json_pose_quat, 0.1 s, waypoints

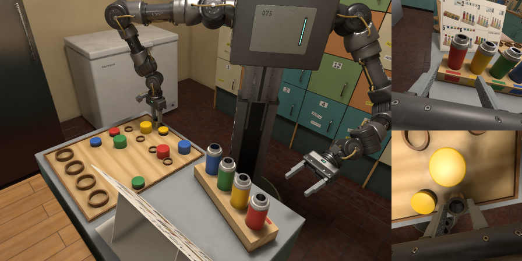R 58 -513 818, 0 0 -100, -65 -76 0, 40. L 544 71 931, 52 -77 -37, -83 -56 0, 74. Base. Camera 1185 -211 1550, -82 -7 -57, -11 99 3
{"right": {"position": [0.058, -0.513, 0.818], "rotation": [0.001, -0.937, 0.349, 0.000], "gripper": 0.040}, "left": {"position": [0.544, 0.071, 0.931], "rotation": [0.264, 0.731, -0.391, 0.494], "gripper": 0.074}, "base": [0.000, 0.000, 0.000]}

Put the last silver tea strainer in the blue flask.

{"right": {"position": [0.058, -0.513, 0.829], "rotation": [0.001, -0.937, 0.350, 0.002], "gripper": 0.030}, "left": {"position": [0.543, 0.071, 0.931]}}
